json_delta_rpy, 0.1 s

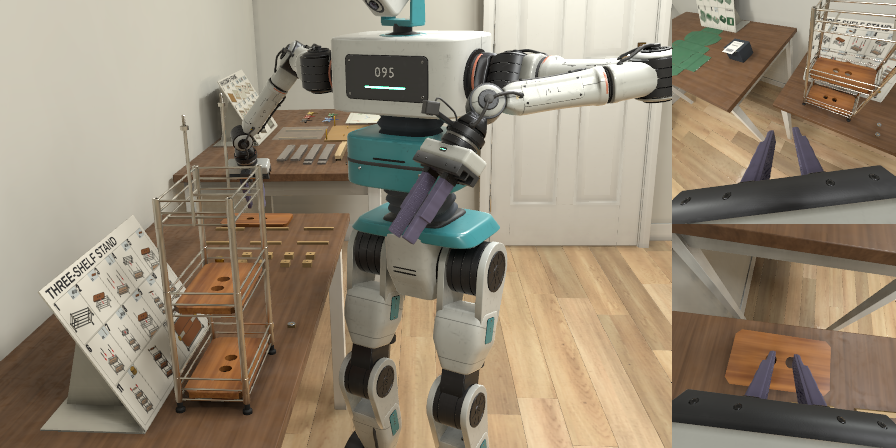R -209 -710 63, -37 -19 -91, -46 89 0, 32. L 472 233 322, 57 -30 -77, -46 -89 0, 32. Base. Camera 1511 841 729, -77 -56 -31, -57 82 -4

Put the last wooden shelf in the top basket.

{"right": {"position": {"x": 0.0, "y": -0.6, "z": -6.8}}}
